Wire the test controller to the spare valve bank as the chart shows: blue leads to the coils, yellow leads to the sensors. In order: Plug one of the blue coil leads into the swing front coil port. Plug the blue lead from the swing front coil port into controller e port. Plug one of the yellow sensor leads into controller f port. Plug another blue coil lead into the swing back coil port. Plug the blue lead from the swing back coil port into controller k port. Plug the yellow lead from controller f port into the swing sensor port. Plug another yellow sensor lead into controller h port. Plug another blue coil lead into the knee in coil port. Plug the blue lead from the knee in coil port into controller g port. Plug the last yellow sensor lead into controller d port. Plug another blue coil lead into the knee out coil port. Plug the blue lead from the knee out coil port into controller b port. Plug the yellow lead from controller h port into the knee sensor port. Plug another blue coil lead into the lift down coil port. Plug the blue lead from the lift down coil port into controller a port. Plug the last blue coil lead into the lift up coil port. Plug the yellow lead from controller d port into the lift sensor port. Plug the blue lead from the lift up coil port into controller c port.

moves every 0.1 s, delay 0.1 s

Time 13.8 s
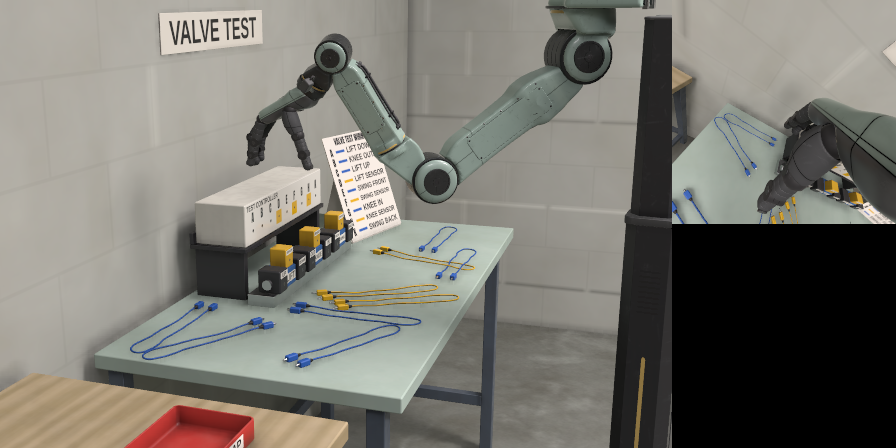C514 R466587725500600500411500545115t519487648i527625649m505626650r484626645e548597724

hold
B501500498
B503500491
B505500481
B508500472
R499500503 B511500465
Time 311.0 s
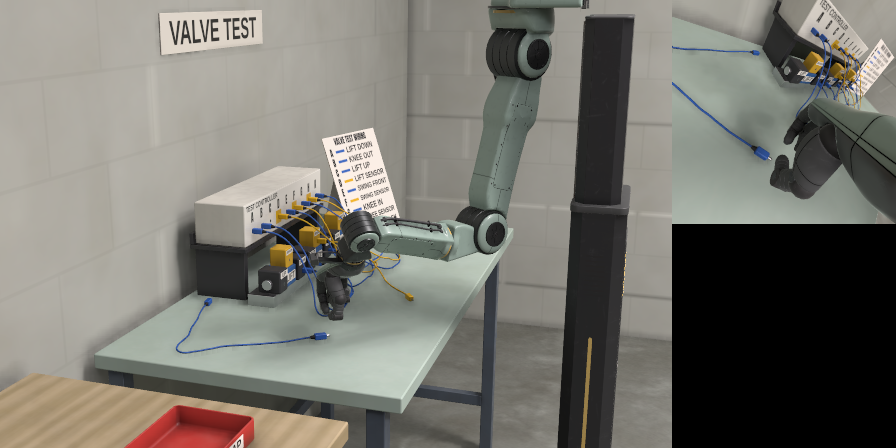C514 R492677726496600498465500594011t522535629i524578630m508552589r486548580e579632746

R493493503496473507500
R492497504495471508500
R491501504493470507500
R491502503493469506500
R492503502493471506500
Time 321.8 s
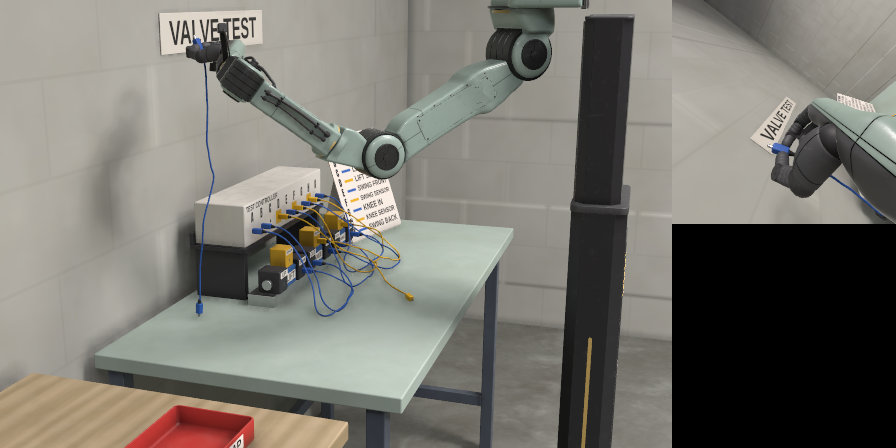C514 R420527750417491556556490582002t524541629i524568631m508554575r486552567e518583724

R518488486
R520493484500499501500
R523498481500498501500
R525500479500498500500i502490495m500500501
R528500477499498500500i502491495
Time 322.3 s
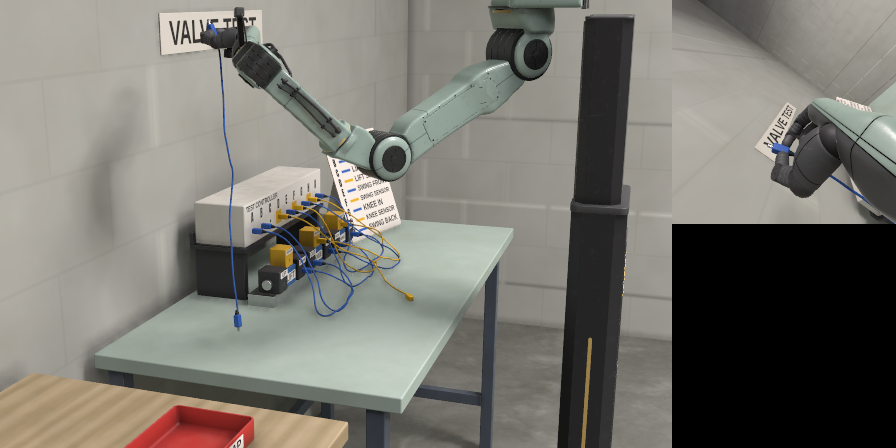C514 R430521742417490554555491583002t524541629i524568631m508554575r486552567e522585718

R531500475499498501500t501511495i502490494
R532499473500498501500t501513494i502488493
R532499473500498501500t502515493i503486492
R530500475t502517492i503484491
R528500477499499500500t502518491i503482489
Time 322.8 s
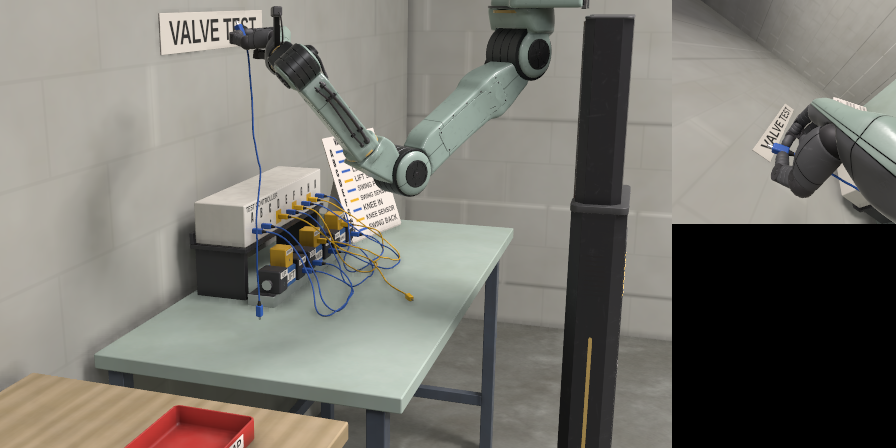C514 R447521727414490550551492586001t524541629i526568631m508554576r486552567e532591710

R526500480499498500500t502519490i500481488
R525502483
R526506488499499501500i504482488
R527509493t503518490
R528514498500499499500t503517491i504484490
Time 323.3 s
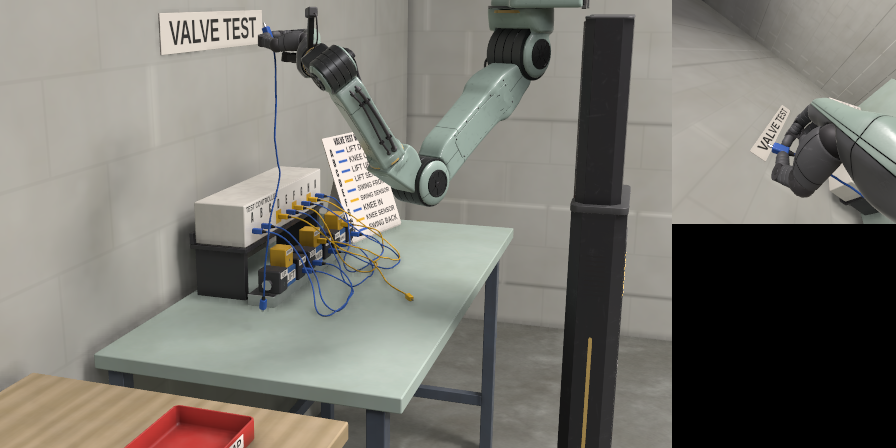C514 R462522716413491548548494587001t523541629i524569631m508554576r486552567e541595704

R529519502500498498500t503518490i504482489
R531526506500497496500t502517491i503484490
R531532509501496494500t502518490i504483489
R530539512502495491500t502519490i503481488
R530544515502494489500
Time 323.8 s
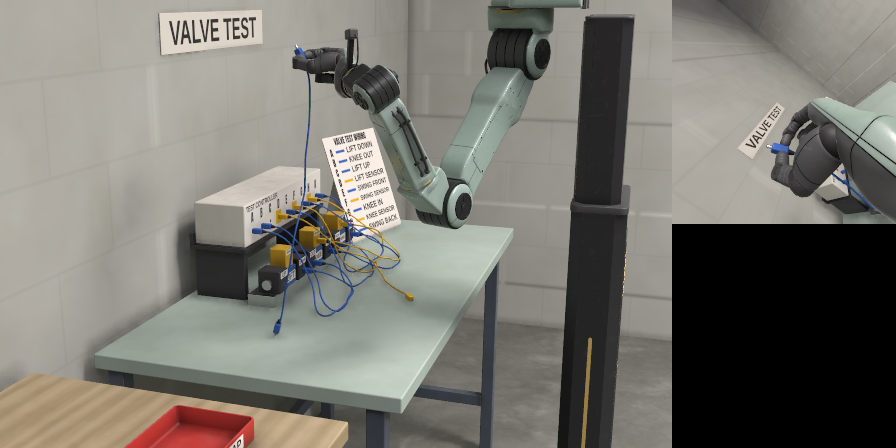C514 R479535718409496542542490590001t524541629i527568631m508554576r486552567e555609709

R531546516503493488500
R533546517504493487500t503519489
R531547517504494488500
R526549518504496490500
R517552520502498493500
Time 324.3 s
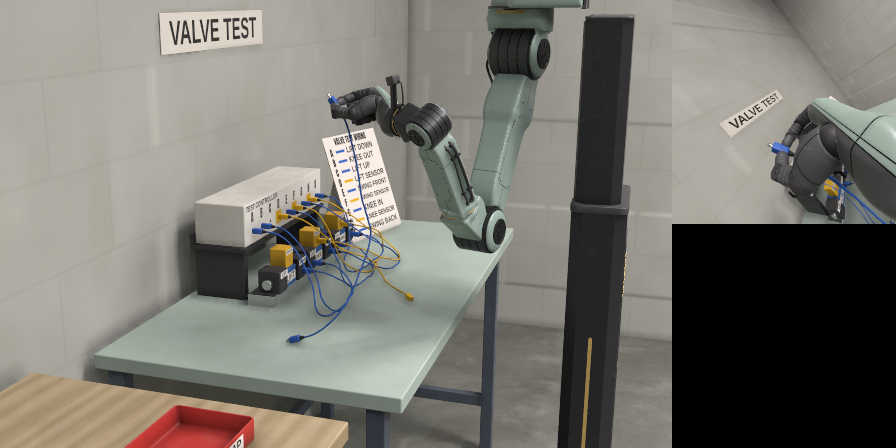C514 R496561726406515529525476594001t524541629i524568631m508554576r486552567e577627728

R508556523500500496500
R501557526498503495500
R495556526495505492500
R491555526493506489500
R487554526491507486500
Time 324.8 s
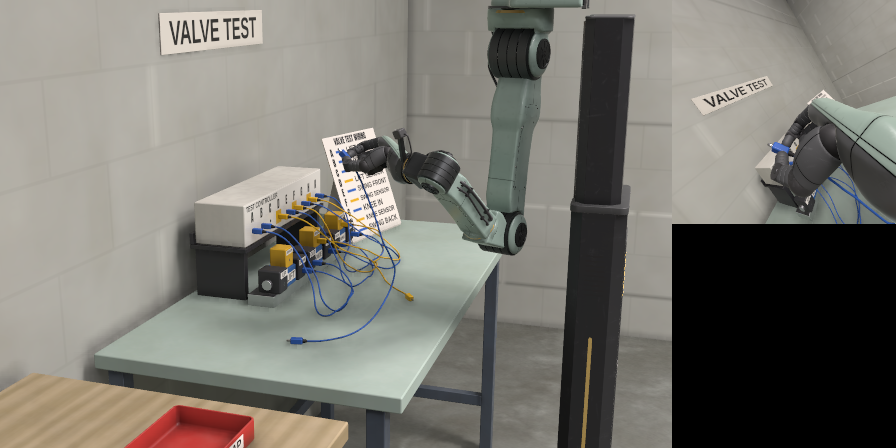C514 R500593739408525530524475594001t525541629i524568631m508554576r486552567e593634751

R489540520493505488500
R495517509496502494500
hold
Rt501518490i503483489
R500500499500501499500t501513493i503487492m500500499
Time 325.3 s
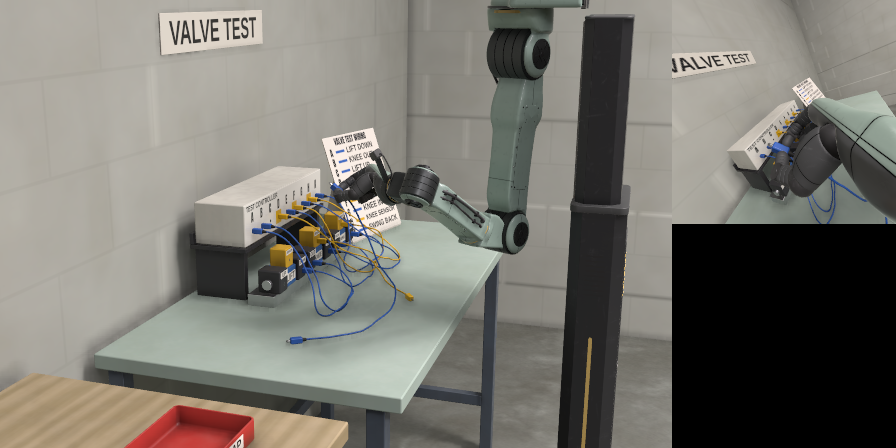C514 R497610748415541533527480594001t525541629i524568631m508554576r486552567e594635754

Rt500509496i501491495
Ri499490494
hold
Ri501491495
hold
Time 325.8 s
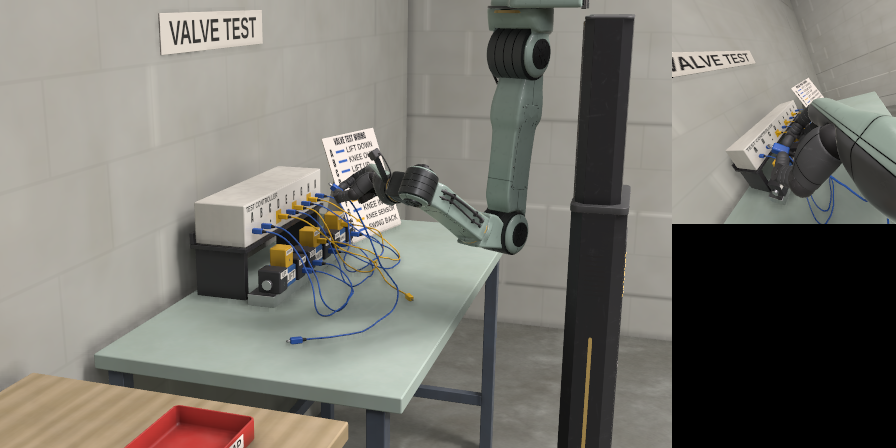C514 R497610747416542533527480594002t524541629i524568631m508554575r486552567e593635753

R497510506498501498500
R489531517494503492500
R484547525492505487500t501510495i502490494m500500501
R483552527491505486500t502512494i503488493
R484552527490504486500t502514493i503486492
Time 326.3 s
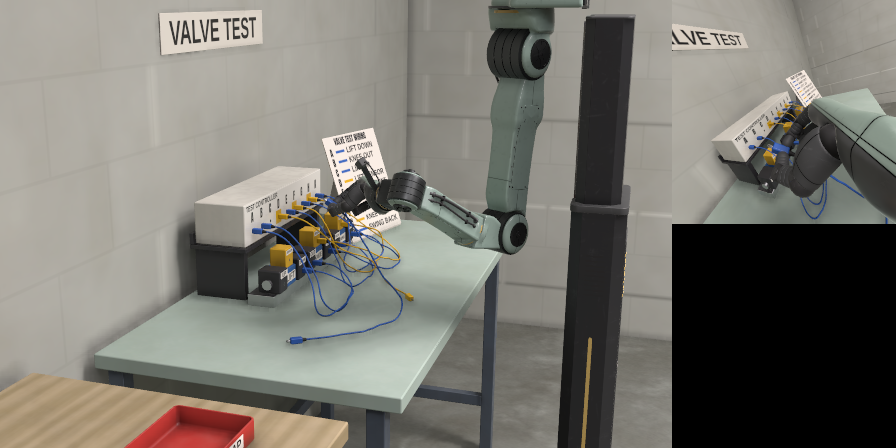C514 R493623754422553533530484594002t524541629i524568631m508554575r486552567e593635754

R486552526490503486500t502516492i503485491
R487553526490503486500t502518491i502483489
R488553527490504485500t502520489i504482488
R488553527490503485500
R486552526490503485500
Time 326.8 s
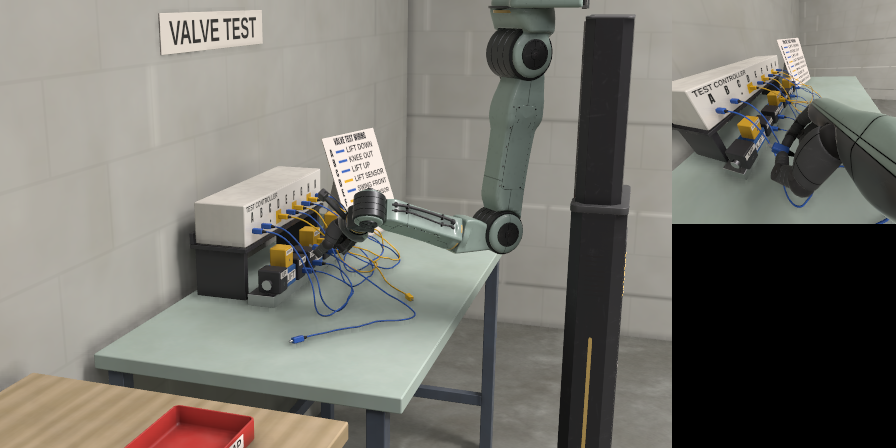C514 R486654769442577526534494594001t524541629i524568631m508554576r486552567e589634755

R484546524491502487500
R480535520493502491500
R480524516496501494500
R483513510
R488506505500500499500
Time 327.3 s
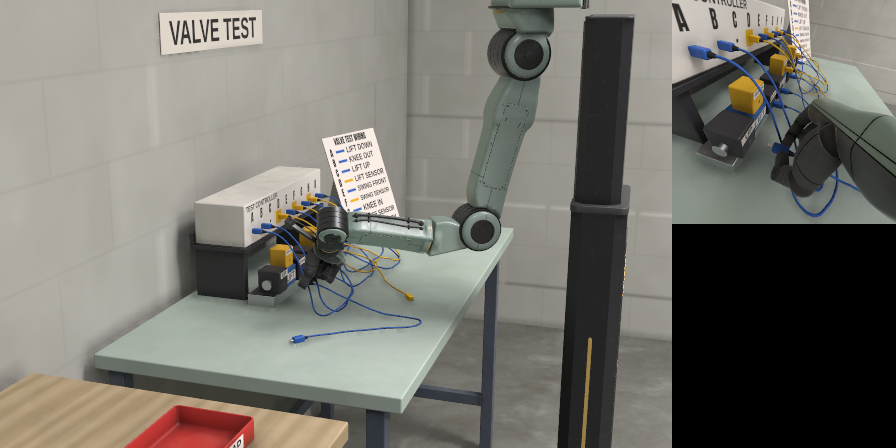C514 R477677781460590516537500593001t524541629i524568631m508554576r486552567e577632756

R494501502500500500500
Rt501519490i504482490
Rt500514493i503486493m500500499
Rt499510495i502490495r500500499
hold
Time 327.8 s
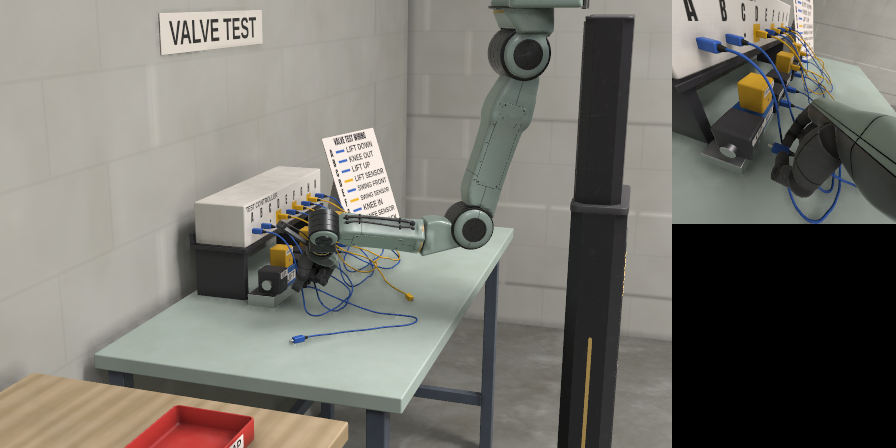C514 R474679782461591516537500593001t524541629i525568631m508554576r486552567e573632756

Rr500500501
Rr500500501
hold
R500500500500501500500
R499499499500503499500
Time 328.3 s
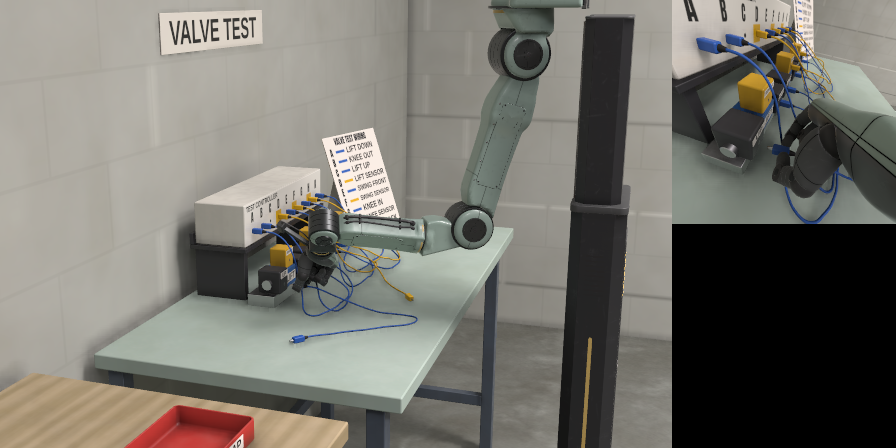C514 R474679782461591516537500593002t522541629i525568632m508554575r486552567e573632756

R498499499499505497500
R497499500498508497500
R497499501499509497500
R498499501499506497500
R499499500499503498500
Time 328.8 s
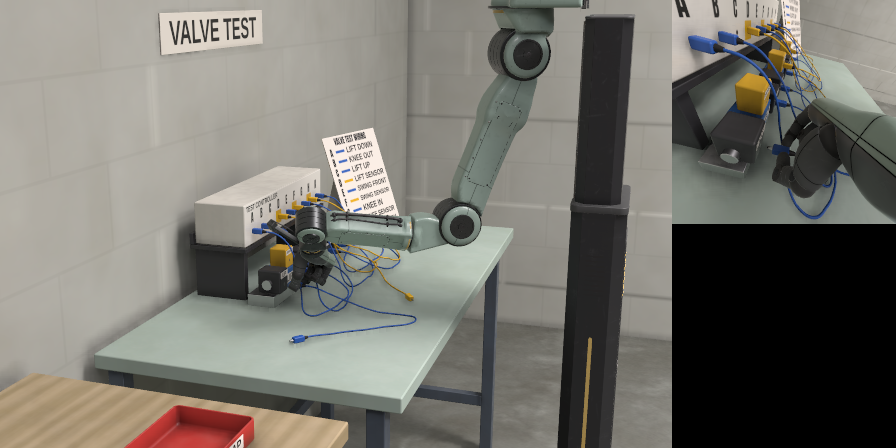C514 R473679782467593519548499588002t522541629i524568632m508554575r486552567e566629755

hold
hold
hold
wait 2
R498500501502497504500
R497501503503494507500
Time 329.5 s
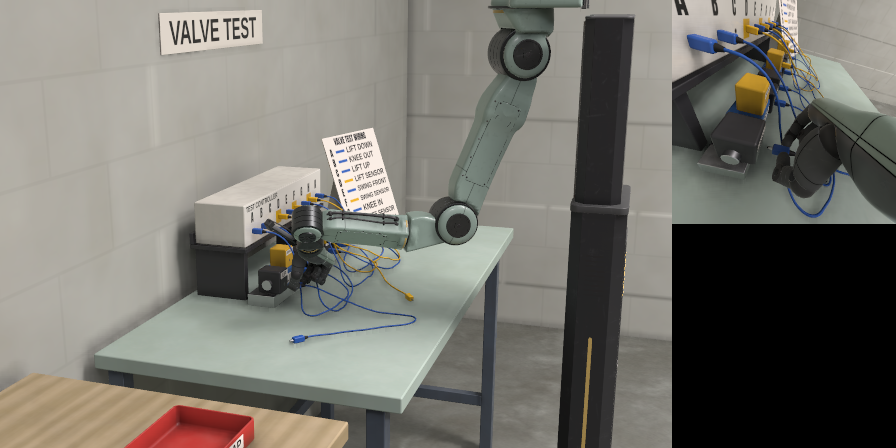C514 R473678782468593519549500587002t522541629i524568632m508554575r486552567e564629755

R496501503502496505500t501511495i502489494m500500501
R495500503t501510495
R493500503i502490495
R493500502
R495499501
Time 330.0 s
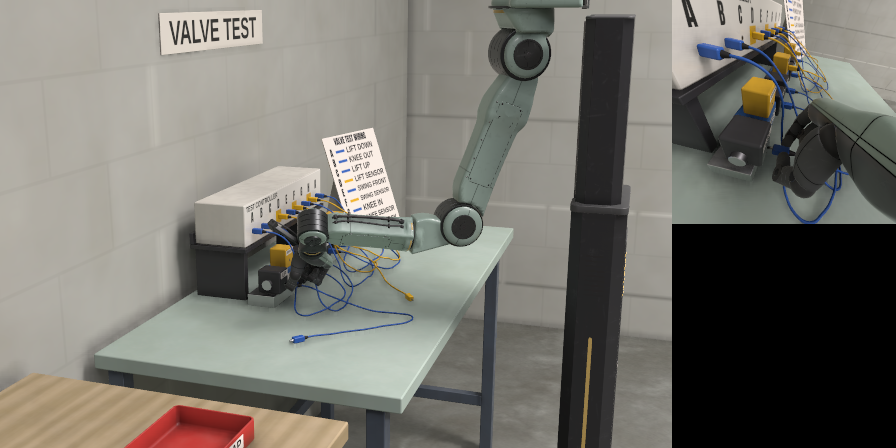C514 R470679784461590519545500589002t522541629i524568632m508554576r486552567e567629755

Rt502512495i502488493
Rt502514494i502486492
Rt503516493i503484491
Rt504517491i504483489
R498500500t504519490i504481488
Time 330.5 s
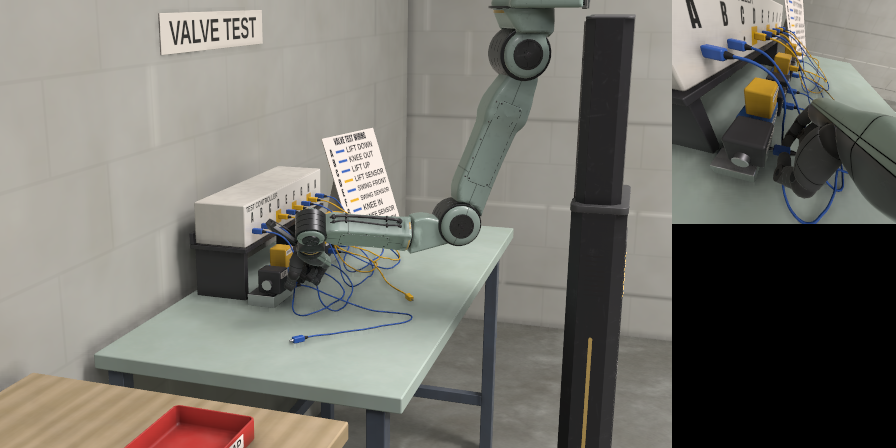C514 R469679784461590520545500589001t521541629i524569632m508554576r486552567e566629755

Rt504520489i504480487
hold
hold
hold
hold
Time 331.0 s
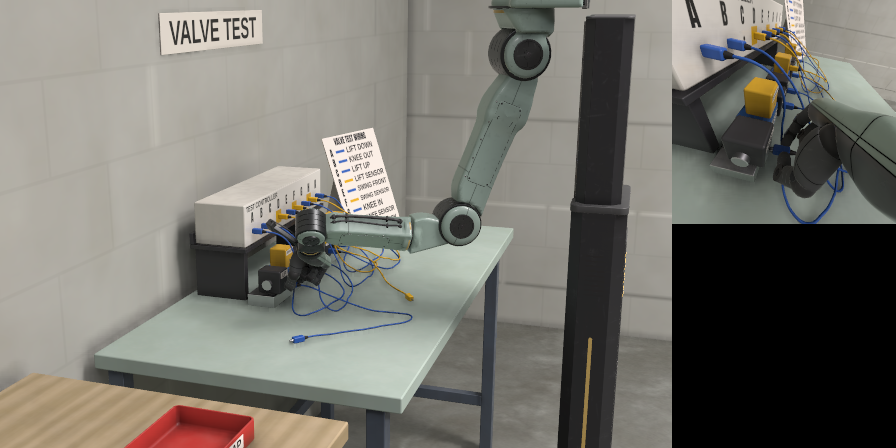C514 R469679784461590520545500589001t521541629i525569632m508554576r486552567e566629755

hold
hold
hold
R496499500500502500500
R495499499500505500500
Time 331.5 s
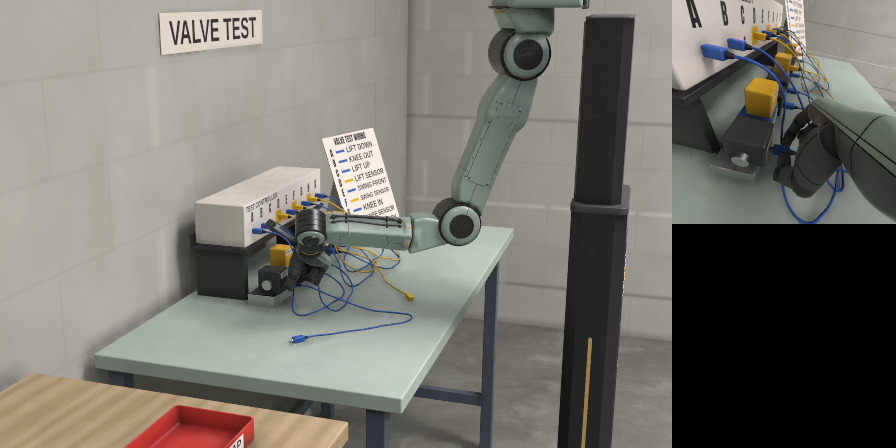C514 R469679784461590520545500589001t521541629i525568632m508554576r486552567e566629755

R493498499
R491498500
R491499500499500500500
R492501500
R493501501
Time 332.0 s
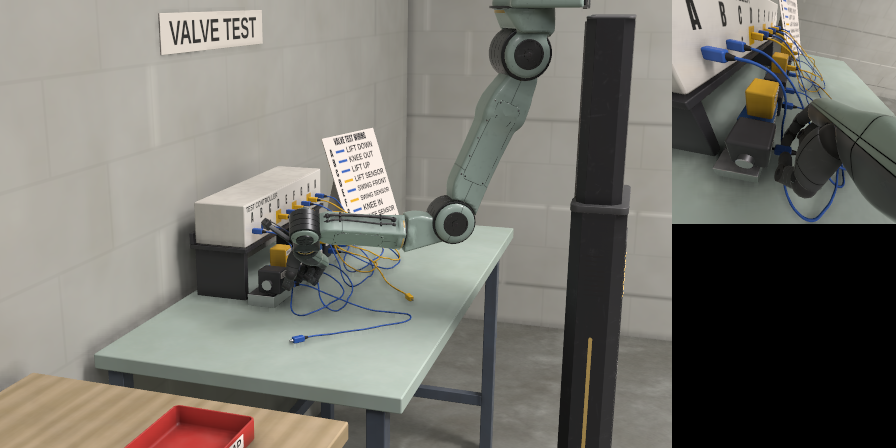C514 R468678784463590521550500587000t520542628i525569632m508554576r486552567e562628755

R493500502
R493499503
R493498502
R494498501
R494497500
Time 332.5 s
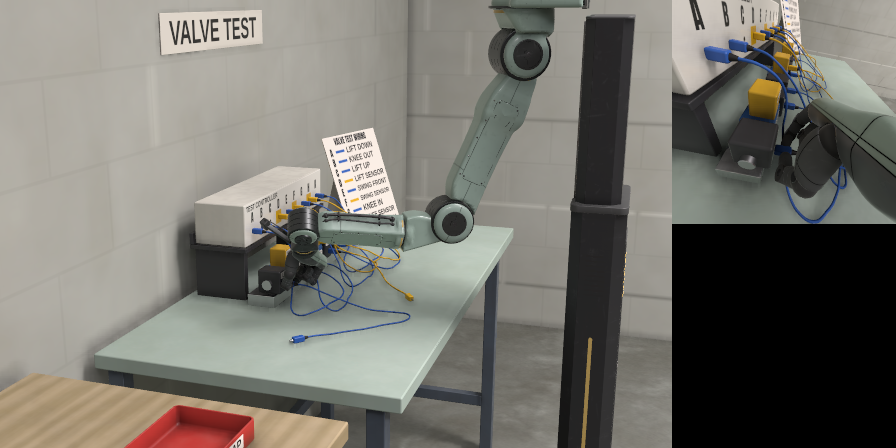C514 R467678784463590521549500587000t519542628i525569632m508554576r486552567e562628755

R493498500
R492499501
hold
hold
hold
R497500500t506517492i503482489m500499501r500499501
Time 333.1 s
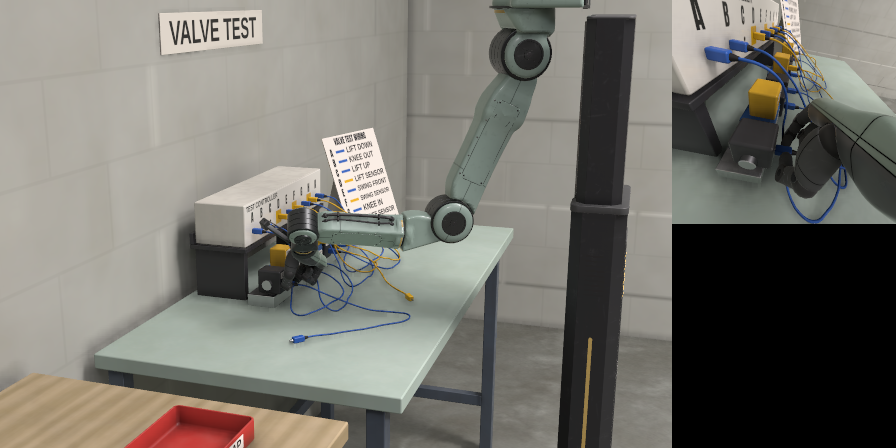C514 R467678784463590521549500587000t519542628i525569632m508554576r486552567e561627755

R501500500t505508496i501492494m500499506r500498505
Rt504497501i499504498m500500507r500497509
R501500500t503493502i499509499m500499510r500500508
R502497499t503492502i499509499m500498506r500499507
R504495498t501495500i499506500m500499505
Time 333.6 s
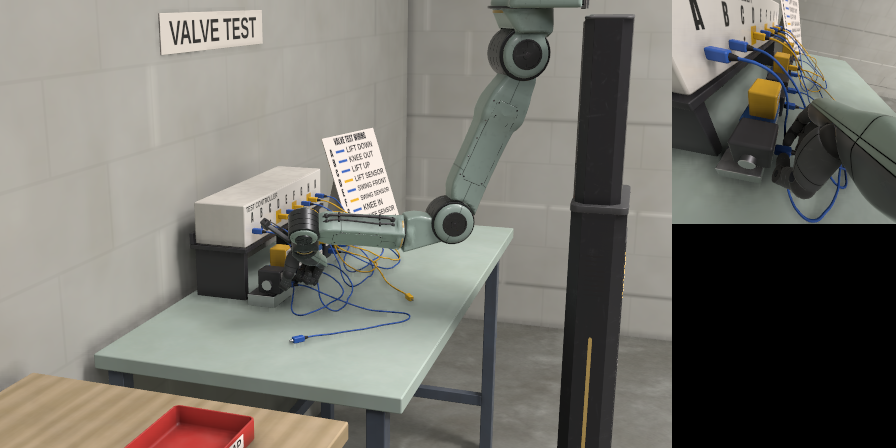C514 R467678784462590521549500587007t522537630i524575631m508553586r486550576e562628755

R505492496t500499499i500501500m500500503
R506488494m500501502
R507485493
R509486492
R509490494
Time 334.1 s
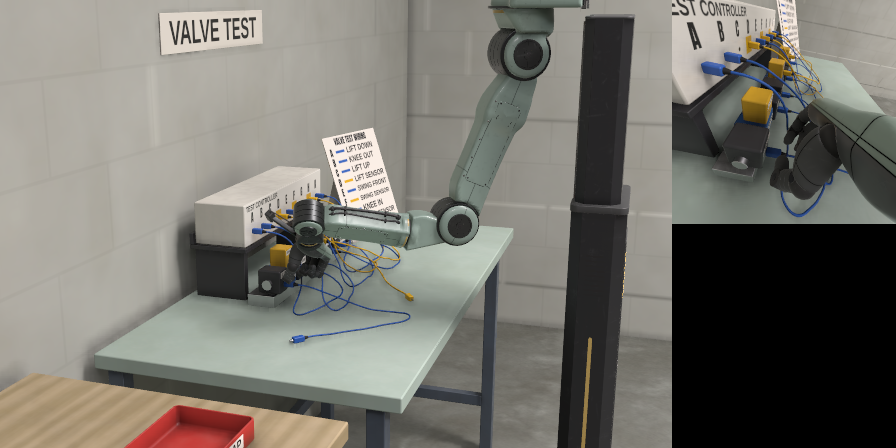C514 R470672781462590521549501587011t522535629i523578631m508552589r486549579e565629754

R508494496
R504497498
hold
hold
hold
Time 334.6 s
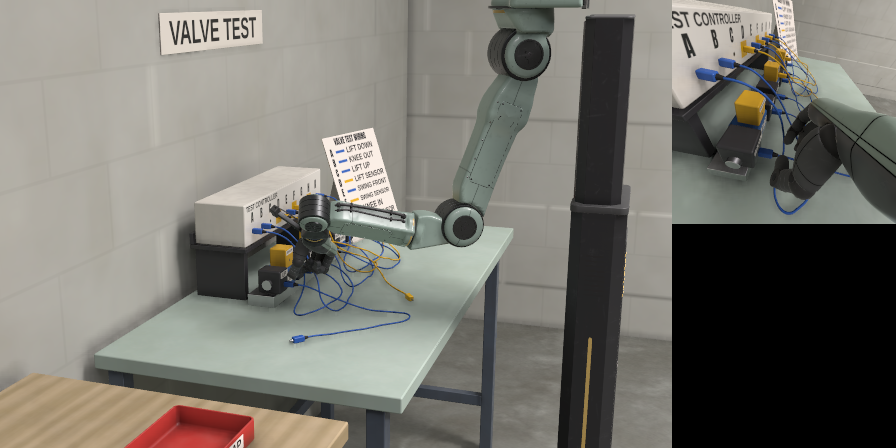C514 R473670779462590521549500587011t522535629i523578631m508552589r486549579e567630754

hold
R505493500500497500500
R510487501500493500500
R513489506500485500500
R513494512500476500500
R511500517500470500500
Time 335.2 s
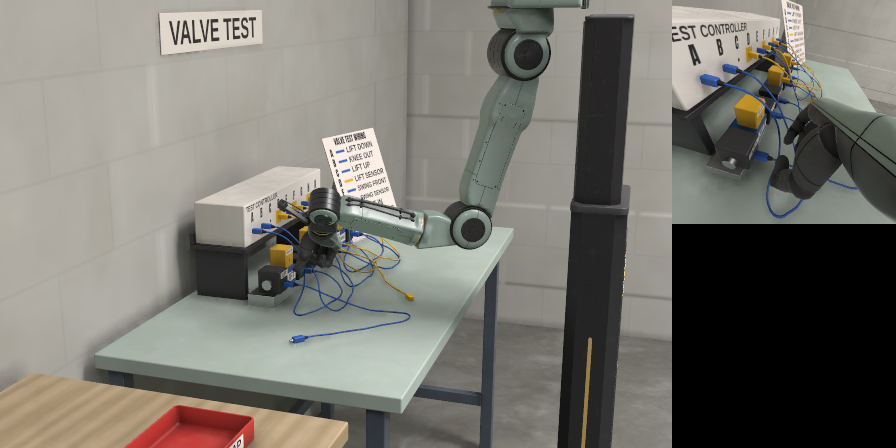C514 R477666780460590516538500593011t522535629i523578631m508552589r486549579e575632756

R508505519500468501500
R506506518499470501500
R505506516499472500500
R506506514499474500500
R507505513499476500500
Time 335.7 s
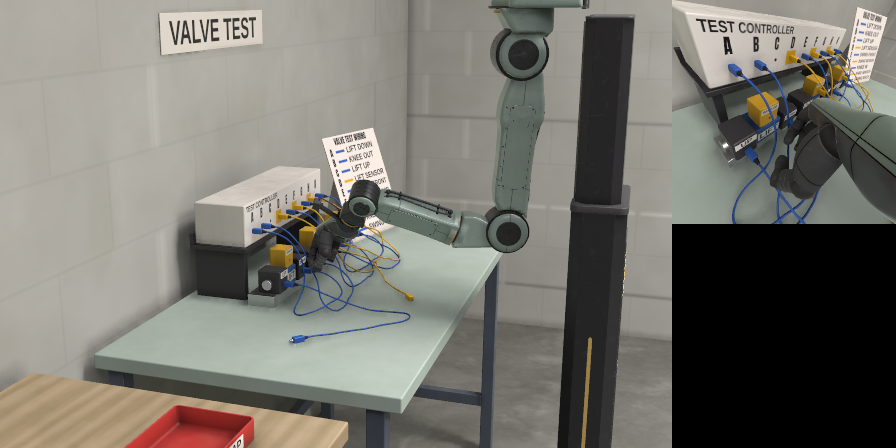C514 R481668788460591490481502598011t522535629i523578631m508552589r486549579e597635760

R508503513499477500500
R511503512498478500500
R513503511499479500500
R516503510499479500500
R520502509499479499500
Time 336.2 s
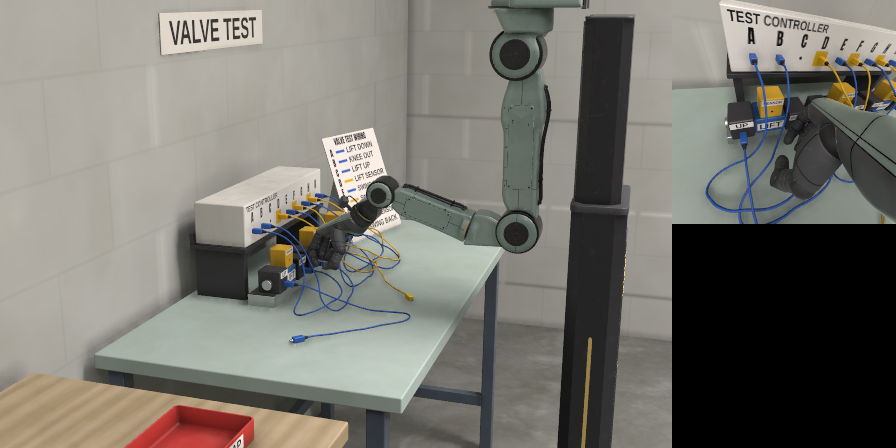C514 R487670794469591471441505580011t522535629i523578631m508552589r486549579e604635758

R523502509500479499500
R526503508501478500500
R529504508500477500500
R533503508500476500500
R536503508500476501500
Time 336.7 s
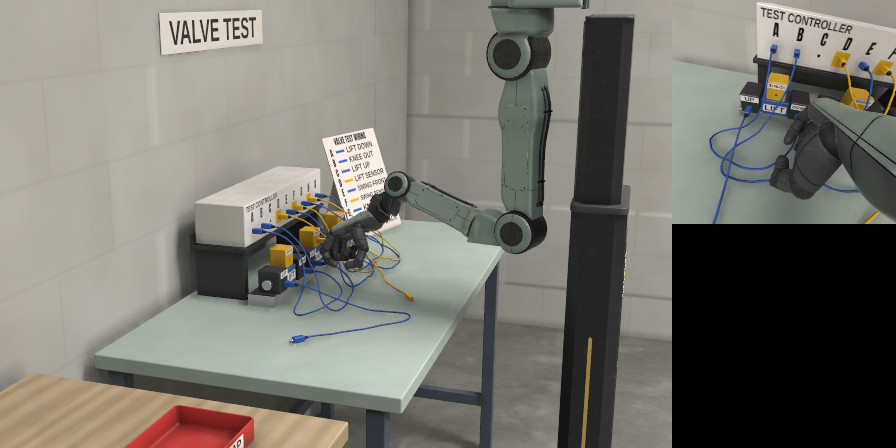C514 R501671798484591461413506549011t522535629i523578631m508553589r486549579e604635756

R541505508500474501500
R546507508500472501500
R548509507500471501500
R548511505500472500500
R542513503499476500500
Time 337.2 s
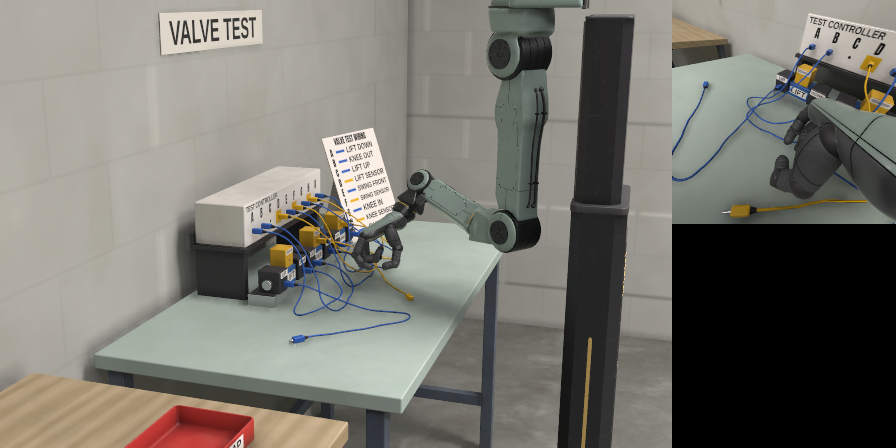C514 R525674802501591458400501500011t522535629i523578631m508553589r486549579e601635758

R534514500499481499500
R523514497499487499500
R513513496500493499500
R506508498500497498500
R502503499
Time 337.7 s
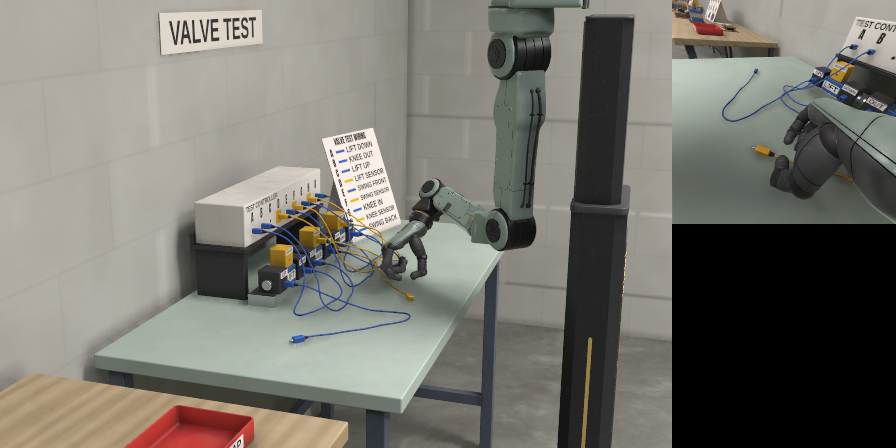C514 R542681802511591460405498470011t522535629i523578631m508553589r486549579e599635761

hold
hold
hold
R500502494
R499506487500499500500
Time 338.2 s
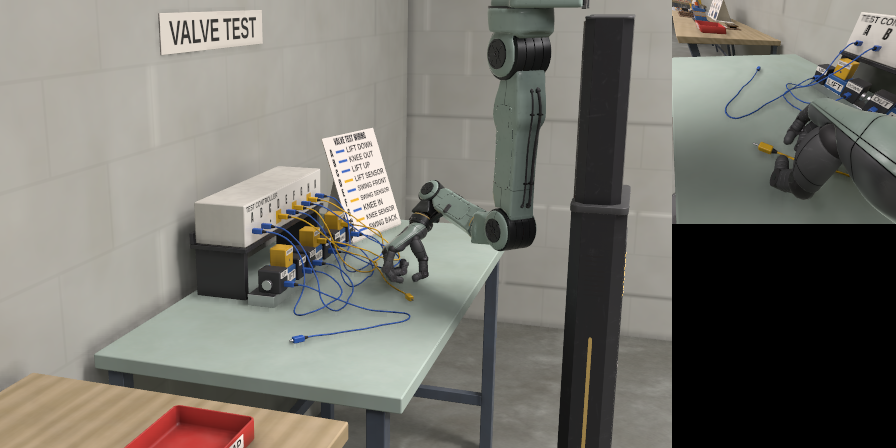C514 R542682801513590459405500469011t522535629i523578631m508553589r486549579e599635761

R500510483
R500512483500499500500
R500512488
R500513493
R500512497
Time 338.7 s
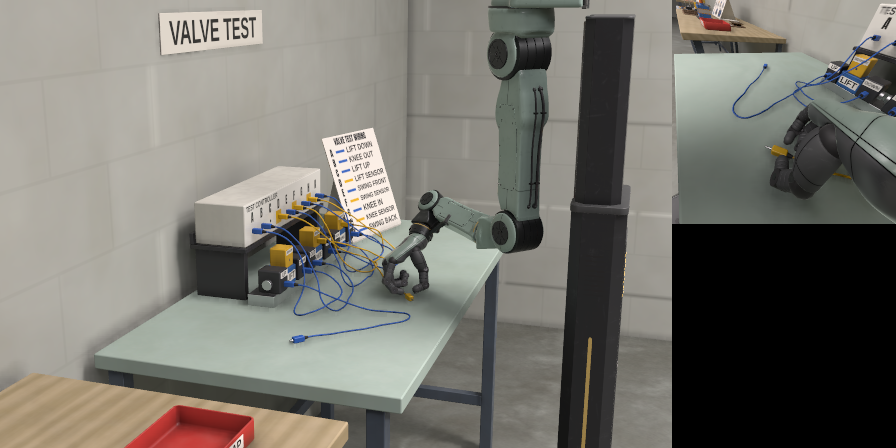C514 R542688793514590460405500468011t522535629i523578631m508553589r486549579e602635756

R500510499
R500506500
hold
hold
Rt498500501
hold
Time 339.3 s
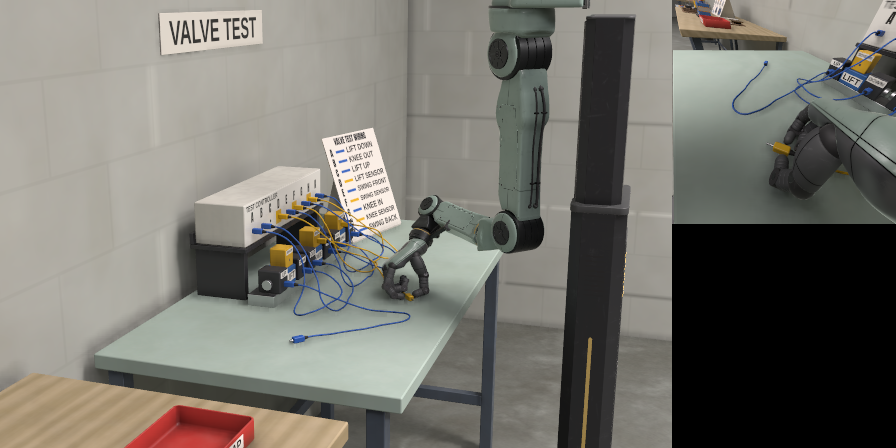C514 R542691793514591460405500468011t524535628i524577630m508553589r486549579e602635755

hold
Rt499502501i500497501
R500503500t499504501i500496501
Ri500496501
R500503499i500495500
Rt498502500i500495500
Ri500495500
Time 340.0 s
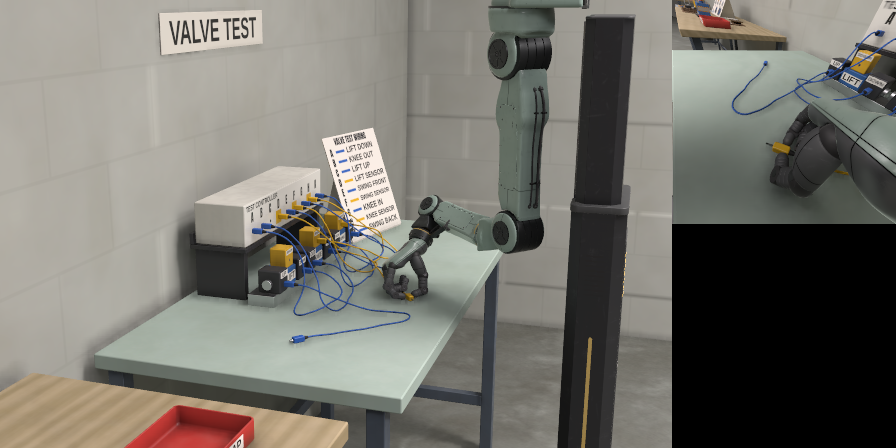C514 R542691793514591460405500468005t524538628i524573630m508553589r486549579e602635755

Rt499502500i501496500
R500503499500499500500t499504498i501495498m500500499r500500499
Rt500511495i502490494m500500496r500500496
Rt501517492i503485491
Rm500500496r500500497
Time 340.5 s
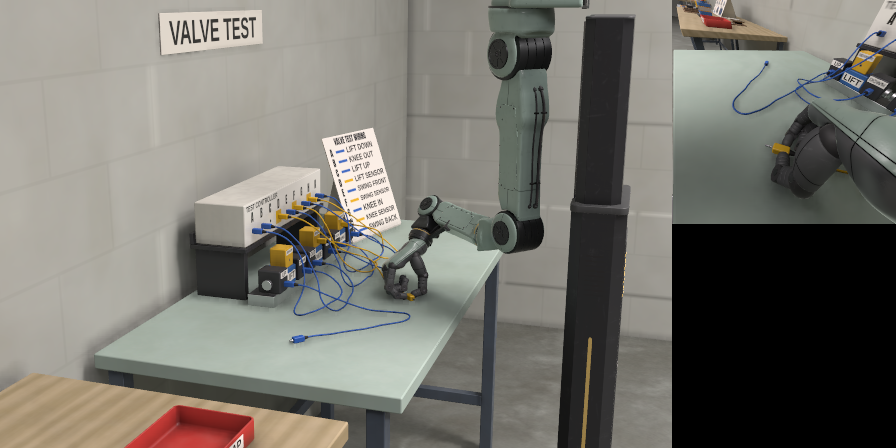C514 R542691793514591460406500467002t523540627i525569630m508553588r487549578e602635755

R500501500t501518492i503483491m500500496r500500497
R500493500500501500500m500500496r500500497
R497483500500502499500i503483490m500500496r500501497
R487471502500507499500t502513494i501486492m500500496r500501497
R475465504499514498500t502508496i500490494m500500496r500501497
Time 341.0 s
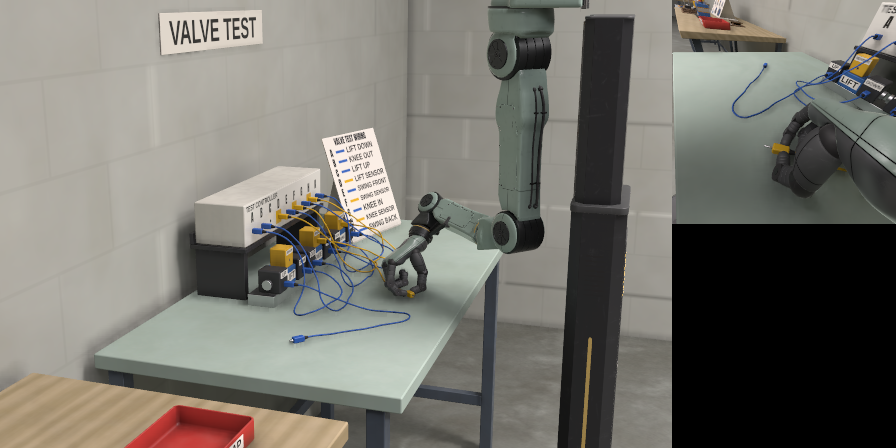C514 R542687793514591460405500468000t522541628i526569631m508553581r487549572e603635755

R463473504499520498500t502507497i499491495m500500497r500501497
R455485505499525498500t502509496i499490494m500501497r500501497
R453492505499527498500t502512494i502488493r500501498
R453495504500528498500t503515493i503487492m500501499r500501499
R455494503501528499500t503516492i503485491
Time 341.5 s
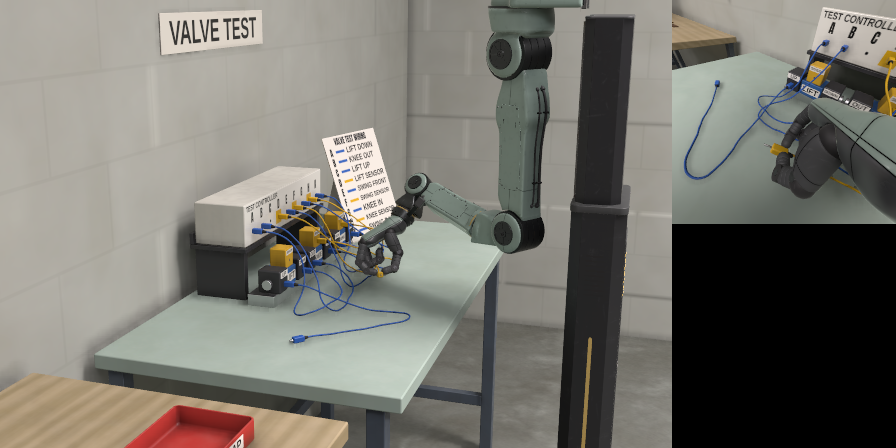C514 R521675795502590456400506507002t523540628i525568631m508554576r486551568e603635756

R458493502501528500500t503518491i503484490
R463493501502527500500i502483489
R468492500502525500500
R473492499502525500500
R477492499502525500500
